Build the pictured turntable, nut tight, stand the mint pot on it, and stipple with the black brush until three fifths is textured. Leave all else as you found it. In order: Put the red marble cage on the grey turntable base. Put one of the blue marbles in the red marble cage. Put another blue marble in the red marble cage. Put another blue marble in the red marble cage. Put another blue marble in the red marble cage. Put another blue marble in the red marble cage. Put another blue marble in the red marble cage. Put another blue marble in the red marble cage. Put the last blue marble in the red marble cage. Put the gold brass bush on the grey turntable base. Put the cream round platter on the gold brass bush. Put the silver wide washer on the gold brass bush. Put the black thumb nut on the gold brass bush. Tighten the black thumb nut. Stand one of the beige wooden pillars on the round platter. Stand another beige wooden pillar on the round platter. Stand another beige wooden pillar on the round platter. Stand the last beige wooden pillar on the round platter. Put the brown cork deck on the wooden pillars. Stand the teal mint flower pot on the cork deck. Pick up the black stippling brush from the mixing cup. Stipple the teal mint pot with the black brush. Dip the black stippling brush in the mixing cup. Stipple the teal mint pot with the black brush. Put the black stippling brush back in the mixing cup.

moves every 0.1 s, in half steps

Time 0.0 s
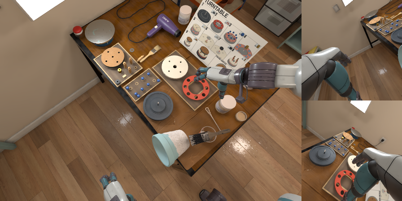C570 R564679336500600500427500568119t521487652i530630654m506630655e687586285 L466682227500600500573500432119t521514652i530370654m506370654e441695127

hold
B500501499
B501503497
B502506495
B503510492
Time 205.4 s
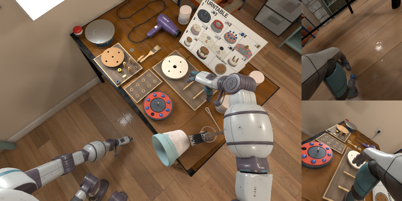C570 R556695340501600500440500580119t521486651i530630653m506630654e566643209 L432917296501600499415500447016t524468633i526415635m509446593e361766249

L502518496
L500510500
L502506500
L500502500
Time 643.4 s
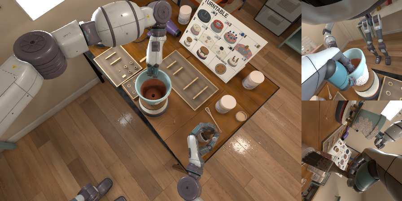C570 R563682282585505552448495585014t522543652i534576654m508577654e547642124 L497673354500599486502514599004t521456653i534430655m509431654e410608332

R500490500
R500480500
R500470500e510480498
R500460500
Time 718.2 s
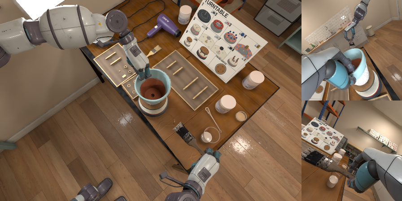C570 R552685257531590530571457556014t522542652i534577654m509577653e545641113 L483672349509599490431514571000t522452652i534433654m510433654e360607339

R481478548518500484500
R481482550518500484500e493534542
R479484553518500484500
R481482552518500484500
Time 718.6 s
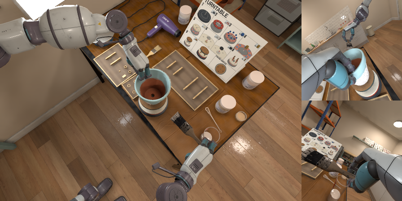C570 R548680267540582540565443551014t522542652i534577654m509577653e544648121 L483672349509599490431514571000t522452652i534433654m510433654e360607339

R481482550516500486500
R479484547512500488500e489526544
R477488543510500492500
R477492535 Lt502477490i497511495
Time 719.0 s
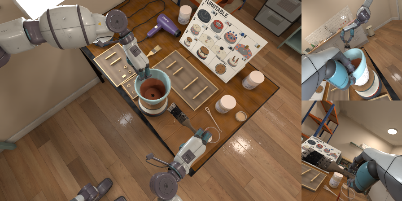C570 R544676278547574547560434545014t522542652i534577654m509577653e542654130 L483672349509599490431514571000t522452652i534433654m510433654e360606339

R481500524
R484498516
R490500512
hold
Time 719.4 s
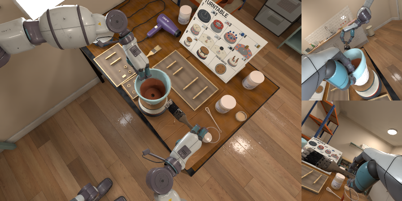C570 R541676282547574548560433545014t522542652i534577654m509577653e541657135 L483672349510599490431514571000t522452652i534432654m510433654e360606339

R498500502
Rt501517495m499490496
hold
hold
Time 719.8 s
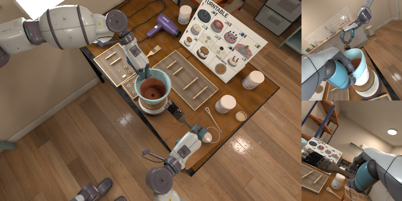C570 R541676282547574548560433545014t521542652i533576654m508576653e540657135 L483672349510599490431514571000t522452652i534432654m510433654e360606339

R494500506506500502500e500502504
R490500514510500504500t502519494i499492498m500491496
R486500518
R486500516
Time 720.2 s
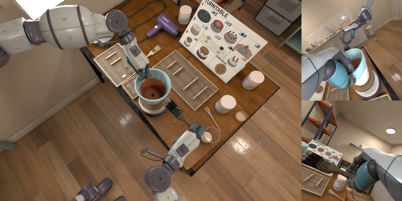C570 R539676284546573551561432542014t521542652i534576654m509577653e540658137 L483672349510599490431514571000t522452652i534432654m510433654e360607339

R486500514502500500500
R490500512
hold
hold
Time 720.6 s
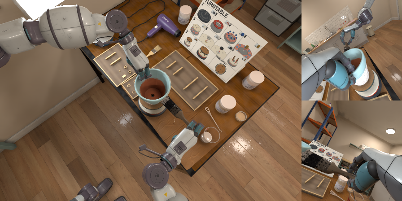C570 R538676286546572551561432541014t520542652i534576654m509577653e539660139 L483672349509599490431514571000t522452652i534433654m510433653e360607339

R508500490
R514504480e507488474
R514522482504500504500
R508542492508498508500t504518494
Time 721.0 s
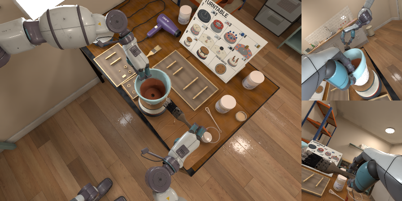C570 R539677283546572552561432541014t521542652i534576654m509577653e539659136 L483672349510599490431514571000t522452652i534433654m510433654e360606339

R498562502512498512500e480528486
R494564508514500510500
R488562512512500510500
R488550514510500508500e478526507
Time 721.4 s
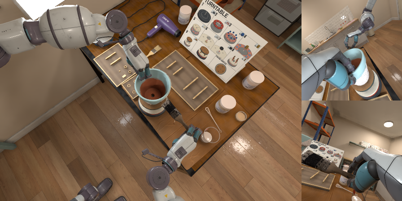C570 R538690285540571558566434536014t521542652i534576654m509576653e535665134 L483672349510599490431514571000t522452652i534433654m510433654e360607339

R488526514
R486508514502500502500
R486500514
R488496512
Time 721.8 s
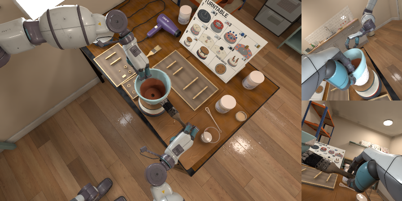C570 R535693288539570560567434534014t521542652i534576654m509576653e533668136 L483672349510599490431514571000t522452652i534433654m510433654e360606339

hold
hold
R510504490
R516508482
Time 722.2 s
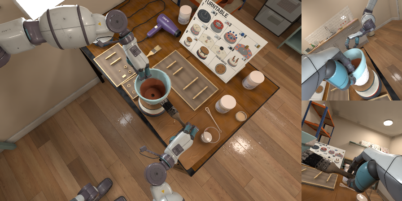C570 R535693288539570560567434534014t522542652i534576654m509576653e533668137 L483672349510599490431514571000t522452652i534433654m510433654e360606339

R514520486
R502526500e496506500
R494534508
R490530510
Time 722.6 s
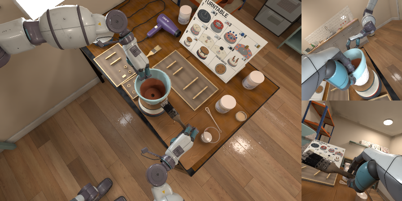C570 R537697287539570560567434534014t522542652i534576654m509576653e532669135 L483672349509599490431514571000t522452652i534433654m510433654e360607339

R490520510
R488504510
R490496512
R490496512
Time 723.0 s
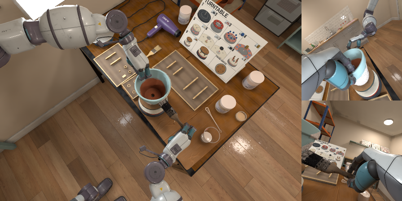C570 R534700290539570560567434534014t522542652i534576654m509576653e530671137 L483672349510599490431514571000t522452652i534433654m510433654e360607339

R494498510e502498512
R500500502
R508502492
R516506482
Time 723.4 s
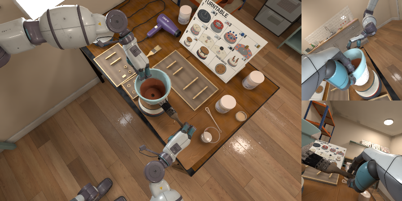C570 R535700289539570560567434534014t521542652i534576654m509576653e531671138 L483672349510599490431514571000t522452652i534433654m510433654e360606339

R516506484
hold
R500500500
hold
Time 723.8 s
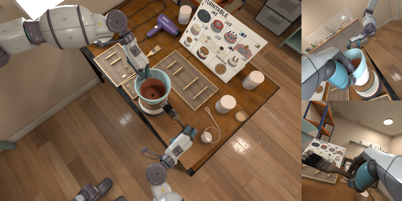C570 R536700288539570560567434534014t521542652i534576654m509576653e531670136 L483672349510599490431514571000t522452652i534433654m510433654e360607339

hold
R486512492504504504500
R470526487506510506500
R458536485506512506500e468536505
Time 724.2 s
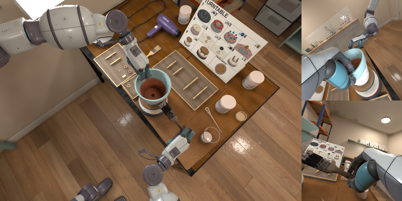C570 R534703286539570560569435531014t522542652i534576654m509576653e528673135 L483672349510599490431514571000t522452652i534433654m510433654e360607339

R462532489506512506500
R474520499
R482508510
R490496516
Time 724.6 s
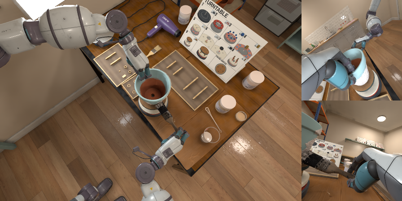C570 R527707286540569560573436525014t522542652i534576654m509576653e524678137 L483672349510599490431514571000t522452652i534433654m510433654e360607339

R490496512
R494496508
R496498502
R506502492
